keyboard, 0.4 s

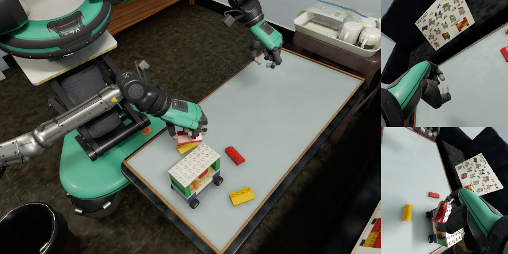R -47 525 431, -1 100 0, 99 1 13, 38, tips 15 10 124, 16 83 125, 6 45 63, -10 42 56, -22 42 51. L 192 515 686, 0 100 1, -80 0 60, 6, tips 18 -32 106, 18 -62 108, 6 -43 74, -10 -40 66, -22 -39 60. Camera 699, -6 76 65, 100 8 0

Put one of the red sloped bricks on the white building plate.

R> a4 r10 s67 q25 x15 L> x1
